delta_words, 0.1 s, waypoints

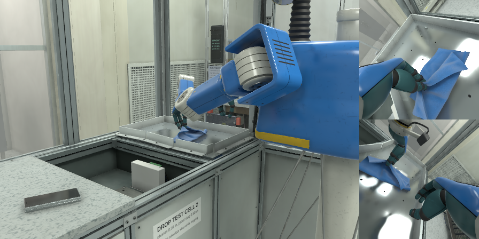R 223 299 1476, -3 100 4, -62 -5 78, 30, tips 15 24 125, 21 69 126, 4 69 126. L 15 360 1459, 21 95 -25, 62 -33 -71, 0, tips 17 -40 126, 23 -52 126, 7 -50 126. Base. Camera 418, 0 21 98, 100 1 0

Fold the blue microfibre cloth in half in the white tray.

R right 0 tipaway 0 close 1t500500500i500500500m500500500 L left 5 down 19 away 1 tipaway 5 tipleft 5 open 1t503462481i495525487m497511493 B500500500
